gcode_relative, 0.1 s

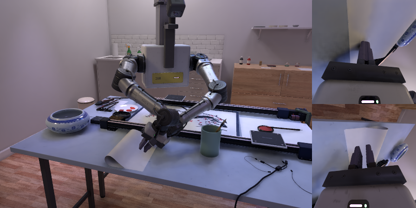R 643 -242 869, -19 -56 -81, -10 -81 58, 14. L 458 -180 776, -32 -61 -73, -35 -64 69, 0. Base. Camera 1481 -357 1333, -93 19 -31, 20 98 0

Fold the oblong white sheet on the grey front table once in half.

T1 G91 G1 X-6.5 Y-6.9 Z3.5 A2.0 B0.5 C3.5 S53.6
